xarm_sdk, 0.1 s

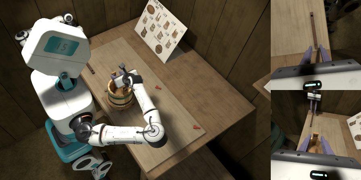R 354 47 222, -1 77 -64, 100 0 0, 44. L 293 479 70, 0 -32 -95, -100 -1 0, 34. Base. Camera 2 -705 1299, 30 47 -83, 84 -54 0
right.set_servo_cartesian([354.2, 46.7, 222.1, -179.8, -50.0, 90.1])
right.set_gripper_position(294)
left.set_servo_cartesian([292.8, 478.6, 70.4, 179.8, -18.4, -89.1])
left.set_gripper_position(226)
base.move(0.0, 0.0, 0.0)

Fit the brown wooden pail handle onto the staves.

right.set_servo_cartesian([354.1, 46.8, 222.2, -179.7, -49.9, 90.1])
left.set_servo_cartesian([292.8, 478.6, 63.4, 179.8, -18.3, -89.1])
